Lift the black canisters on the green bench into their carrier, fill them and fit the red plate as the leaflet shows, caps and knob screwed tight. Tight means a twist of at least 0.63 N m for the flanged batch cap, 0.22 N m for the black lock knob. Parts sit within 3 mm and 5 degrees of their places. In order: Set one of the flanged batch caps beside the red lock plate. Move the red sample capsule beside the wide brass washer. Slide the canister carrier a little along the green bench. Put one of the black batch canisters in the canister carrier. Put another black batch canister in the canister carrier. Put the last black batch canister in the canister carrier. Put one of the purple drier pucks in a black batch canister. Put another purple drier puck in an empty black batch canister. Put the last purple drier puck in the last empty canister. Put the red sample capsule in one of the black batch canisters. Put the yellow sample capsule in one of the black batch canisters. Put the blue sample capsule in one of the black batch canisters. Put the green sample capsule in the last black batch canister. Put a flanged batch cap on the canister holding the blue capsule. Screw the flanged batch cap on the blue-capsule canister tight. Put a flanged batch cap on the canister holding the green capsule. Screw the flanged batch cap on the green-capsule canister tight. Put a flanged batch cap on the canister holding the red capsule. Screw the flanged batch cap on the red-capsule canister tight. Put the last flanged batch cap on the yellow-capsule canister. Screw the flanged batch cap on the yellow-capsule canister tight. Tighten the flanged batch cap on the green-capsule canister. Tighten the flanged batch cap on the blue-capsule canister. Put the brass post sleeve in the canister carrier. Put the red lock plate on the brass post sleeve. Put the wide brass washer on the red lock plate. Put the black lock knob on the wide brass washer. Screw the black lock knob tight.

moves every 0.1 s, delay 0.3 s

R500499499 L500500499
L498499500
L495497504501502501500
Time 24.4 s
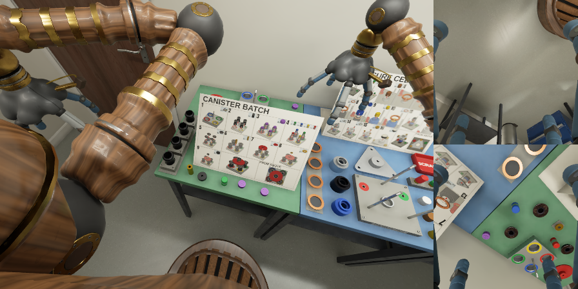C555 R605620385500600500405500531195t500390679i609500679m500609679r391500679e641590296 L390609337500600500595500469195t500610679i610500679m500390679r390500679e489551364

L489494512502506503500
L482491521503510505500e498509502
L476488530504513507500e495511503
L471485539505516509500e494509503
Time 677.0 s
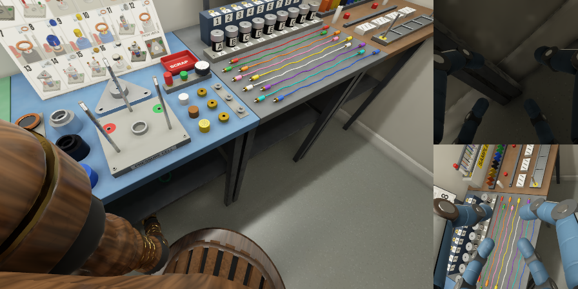C555 R614489381524564573498575434060t500460679i539500678m500540679r461500679e648508266 L375774365446511583584501555093t500563679i550500679m500450679r448500679e446675266

L505501507t500488500i487500500m500513500r513500500
L502500502t500488500i487500500m500513500r513500500
Lt500488500i492500500m500507500r512500500
Lt500488500i494500499m500506499r507500499
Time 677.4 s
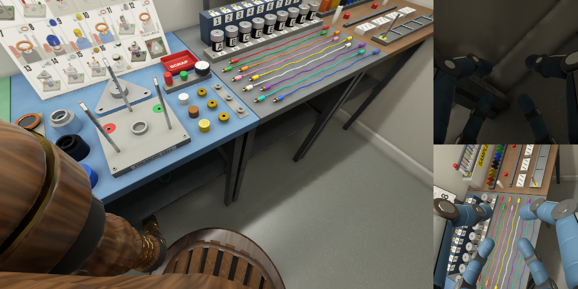C555 R614489381524564573498575434060t500460679i539500678m500540679r461500679e648508266 L379774370455514588589500546063t500547679i536500679m500465679r463500680e444675267

Lt500488500i496500499m500504499r505500499
Lt500499500r504500499 B498497500
Lt500496497i490500496m500510496r509500496 B493491500
Lt500496500i499500500m500501500r501500500 B488484500
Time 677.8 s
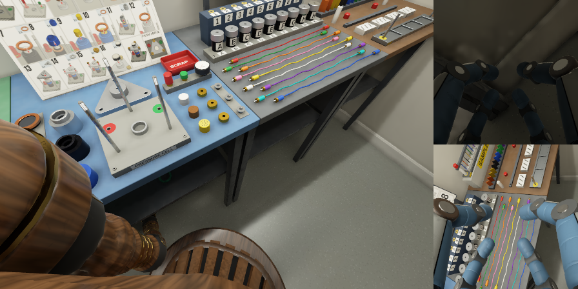C555 R614489381524564573498575434060t500460679i539500678m500540679r461500679e648508266 L379774370455514588589500545038t500531679i527500679m500474679r474500679e444675267

Lt500496501r498500501 B482477500
Lt500498501m500496502 B477471500
Lt500498499i498500499m500502499r502500499 B473465500
Lt500498500i501500501m500499501r499500501 B469460500
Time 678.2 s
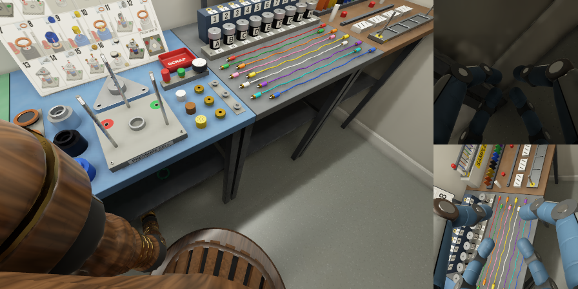C555 R614489381524564573499575434060t500460679i539500678m500540679r461500679e648508265 L379775370455514588589500545030t500527679i523500678m500477678r478500678e444675266

Lr499500500 B466455501
Li502500501m500498501 B463452501
Lr499500500 B461449500
B459447500
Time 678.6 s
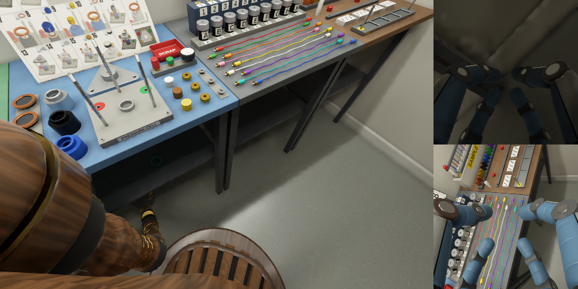C555 R614489381524564573499575434060t500460679i539500678m500540679r461500679e648508265 L379775370455514588589500545029t500525679i524500679m500476679r476500679e444675266

B459446500
B459447500
B460448500
B461450501
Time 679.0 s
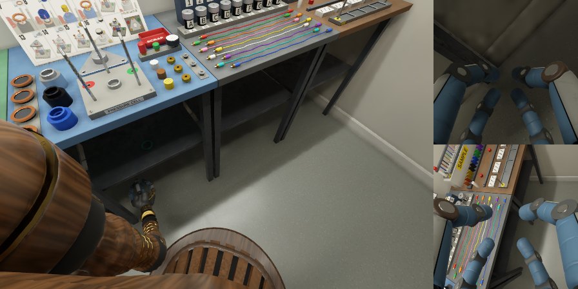C555 R614489381524564573498575434060t500460679i539500678m500540679r461500679e648508266 L379774370455514588589500545030t500525679i525500679m500475679r476500679e444675267

B464453501
B467457500
B470462500
B474467500
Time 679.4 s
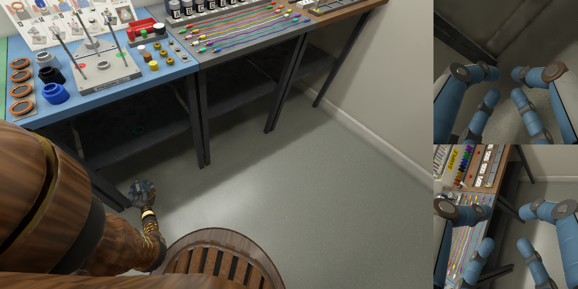C555 R614489381524564573498575434060t500460679i539500678m500540679r461500679e648508266 L379774371455514588589500545030t500525679i525500679m500475679r476500679e444675267

B479473500
B485480500
B490486500
B495493500
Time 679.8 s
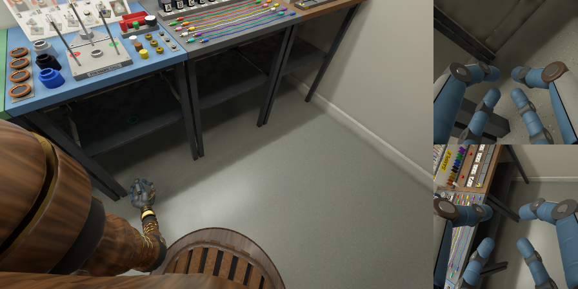C555 R614489382523564573498575434060t500460679i539500678m500540679r461500679e648508267 L379774371455514588589500545030t500525679i525500679m500475679r476500679e443675267

hold
hold
hold
hold
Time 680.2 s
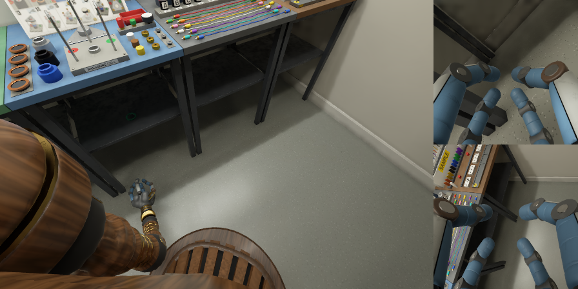C555 R614489382523564573498575434060t500460679i539500678m500540679r461500679e648508266 L379774371455514588589500545030t500525679i525500679m500475679r476500679e443675267

L495498507496500502500t500501500i501500500m500499500r499500500
L490498515492500504500t500506500i507500500m500493500r493500500
L489498519490500504500t500510500i510500500m500490500r490500500
L491499518489500504500t500508500
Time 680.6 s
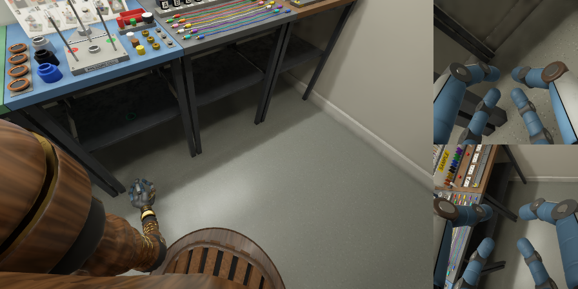C555 R614489381524564573498575434060t500460679i539500678m500540679r461500679e648508266 L378774371455515588589503545030t500525679i525500679m500475679r475500679e444675267

L493499517489501504500
L494499516489501503500
R499499499 L495499514489501503500
L496499512489501502500
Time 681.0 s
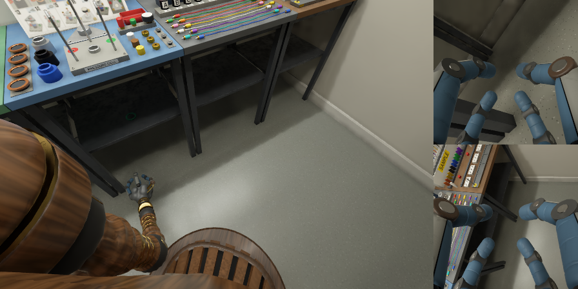C555 R614489381524564573498575434060t500460679i539500678m500540679r461500679e648508266 L374774380454526585589516543049t500534679i534500679m500466679r466500679e445675267

L497499511488501502500
L498500509488502502500
L498501507489502501500
L499501505489502501500
